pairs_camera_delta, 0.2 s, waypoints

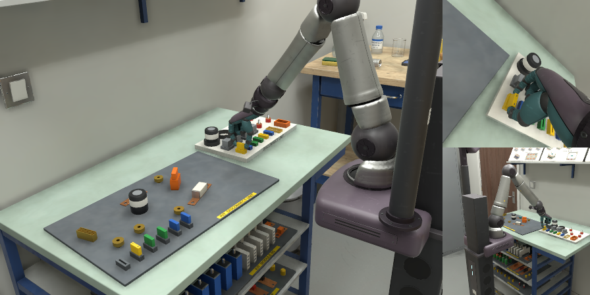R 65 -13 1476, 4 91 41, -81 -21 55, 16, tips 14 26 123, 16 68 125, 7 45 63, -10 43 56, -22 41 51. Base. Camera 654, -4 -91 -41

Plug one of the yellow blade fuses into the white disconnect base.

position x=+0 y=+1 z=+0 rotation rx=-0.1 ry=+0.0 rz=+0.0 grip=+7 thumb thumb_x=+1 thumb_y=-5 thumb_z=+0 index index_x=+0 index_y=+6 index_z=+0 middle middle_x=+0 middle_y=-1 middle_z=+5 ring ring_x=+0 ring_y=-2 ring_z=+3 little little_x=+0 little_y=-1 little_z=+3 | base forward=+0 left=+0 turn_left=+0.0
